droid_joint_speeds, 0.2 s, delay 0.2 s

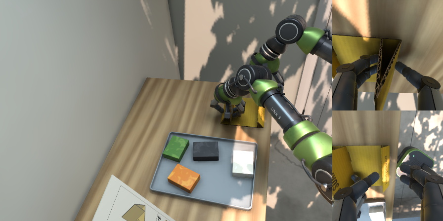R joints -8 18 93 21 -80 156, 593 -99 81, -11 4 -99, -80 -60 6, 39, tips 0 -25 145, 12 32 147, -12 31 147. L joints -23 22 75 -29 -62 -114, 663 6 26, 18 -21 -96, 85 53 4, 27, tips 0 22 144, 12 -22 146, -12 -22 146. Torso joints 685. Base. Camera 219 551 774, 59 -38 -71, -67 -73 -16

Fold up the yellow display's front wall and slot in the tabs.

[-0.05, 0.05, 0.23, -0.16, -0.23, -1.47, 0.59, 0.000, 0.000, 0.000, 0.000, -0.006, 0.000, 0.000, 0.000, 0.000, -0.02, 0.05, 0.45, 0.08, -0.46, -0.23, 0.66, 0.000, 0.030, 0.001, 0.000, -0.031, 0.000, 0.000, -0.043, 0.000, 0.000, 0.000, 0.000, 0.00]
